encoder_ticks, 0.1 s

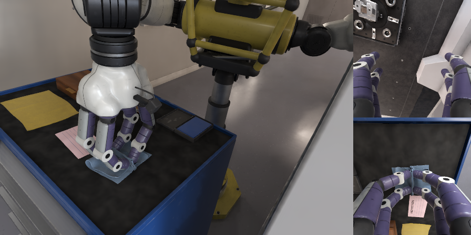R joints 102 3 -96 44 103 -95 55, 892 -59 20, -1 1 -100, 97 -23 -1, 0, tips 29 -14 230, 29 12 229, -29 13 230, -29 -13 230. L joints 2 114 3 87 -66 95 -92, 517 867 134, 0 0 -100, 0 -100 0, 202, tips 29 117 235, 29 -117 234, -29 -117 234, -29 117 234. Torso joints 547. Camera 1250 206 417, -79 -29 -54, -40 91 10
3213,2081,951,2554,3225,969,2673,0,29,-14,230,29,12,229,-29,13,230,-29,-13,230,2069,3342,2077,3041,1293,3131,1007,202,29,117,235,29,-117,234,-29,-117,234,-29,117,234,547

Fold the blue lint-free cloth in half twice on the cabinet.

3223,2084,957,2561,3220,963,2679,0,29,2,223,29,-10,219,-29,-11,219,-29,11,219,2072,3342,2076,3042,1292,3132,1007,202,29,117,235,29,-117,234,-29,-117,234,-29,117,234,547
